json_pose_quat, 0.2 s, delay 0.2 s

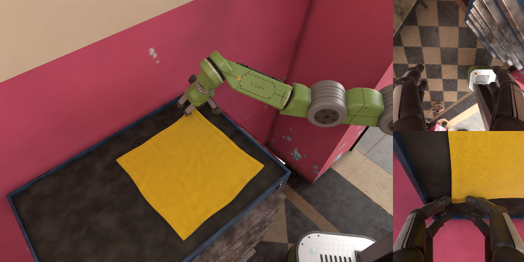R 747 -349 983, 32 -28 -90, 67 74 0, 26, tips 19 -21 147, 18 21 146, -18 21 147, -18 -22 147. L 574 420 1107, 0 0 -100, 0 -100 0, 126, tips 18 74 147, 18 -74 147, -18 -74 147, -18 74 147. Camera 650 323 1722, 7 -60 -79, -99 -11 -1
{"right": {"position": [0.747, -0.349, 0.983], "rotation": [0.205, 0.350, 0.911, -0.077], "gripper": 0.026, "thumb": [0.019, -0.021, 0.147], "index": [0.018, 0.021, 0.146], "middle": [-0.018, 0.021, 0.147], "ring": [-0.018, -0.022, 0.147]}, "left": {"position": [0.574, 0.420, 1.107], "rotation": [0.000, -1.000, 0.001, 0.000], "gripper": 0.126, "thumb": [0.018, 0.074, 0.147], "index": [0.018, -0.074, 0.147], "middle": [-0.018, -0.074, 0.147], "ring": [-0.018, 0.074, 0.147]}}

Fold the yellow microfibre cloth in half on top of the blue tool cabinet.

{"right": {"position": [0.750, -0.344, 0.979], "rotation": [0.202, 0.350, 0.911, -0.078], "gripper": 0.013, "thumb": [0.019, -0.013, 0.147], "index": [0.018, 0.015, 0.147], "middle": [-0.018, 0.011, 0.147], "ring": [-0.018, -0.012, 0.147]}, "left": {"position": [0.575, 0.419, 1.107]}}
